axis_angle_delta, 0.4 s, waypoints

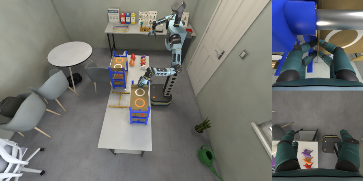R 252 -559 276, 8 -15 -99, -100 0 -8, 112, tips 19 -66 131, 19 66 131, -19 66 131, -19 -66 131. L 431 588 333, 43 4 -90, -1 100 4, 0, tips 18 6 130, 19 -6 130, -19 -6 130, -19 7 130. Base. Camera 443 1361 1262, 2 -60 -80, -100 -4 1

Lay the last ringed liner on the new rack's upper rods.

right rotation: 1.00 -0.02 -0.01 0.1
left position: 0.0 0.0 -0.1; rotation: 0.97 -0.17 0.20 0.1; gripper: 0.9; thumb: 0.0 0.8 0.0; index: 0.0 -0.8 0.0; middle: 0.0 -0.8 0.0; ring: 0.0 0.7 0.0
base: 0.0 0.0 0.0
